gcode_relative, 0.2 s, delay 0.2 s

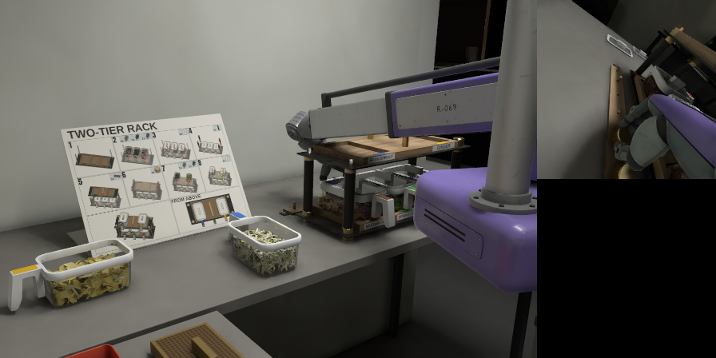R 764 108 829, 0 -1 -100, -9 -100 1, 22, tips 15 28 122, 24 66 122, 6 65 122, -8 30 75, -17 31 67. Base. Camera -608 609 1274, 94 -20 -27, -21 -98 0

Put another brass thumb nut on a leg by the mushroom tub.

G91 G1 X2.1 Y0.9 Z28.8 A-0.9 B2.3 C1.0 S7.1
M100 (thumb) 0.0 1.0 -0.3
M100 (index) -0.3 -1.1 -0.3
M100 (middle) 0.0 -1.5 0.1
M100 (ring) 0.1 -0.5 -2.0
M100 (little) 0.2 0.2 -1.1
